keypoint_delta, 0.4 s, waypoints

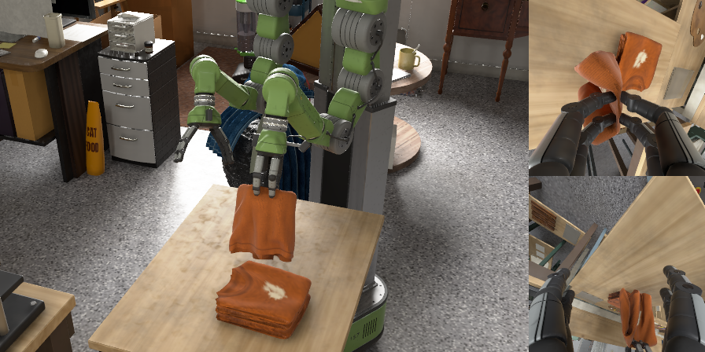R -164 864 1576, 0 84 -55, 92 21 32, 126, tips 18 -74 147, 18 74 147, -18 74 147, -18 -74 147. L 9 805 1307, -14 91 -40, -17 -42 -89, 0, tips 19 8 145, 18 -8 144, -18 -8 145, -18 9 145. Base. Camera 1024, 0 50 86, 100 -1 0

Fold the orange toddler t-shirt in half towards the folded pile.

R500501500500499500500499500t500500500i500500500m500500500r500500500 L482466457512511519502507521t500477486i500531480m500534477r500465477 B500500499
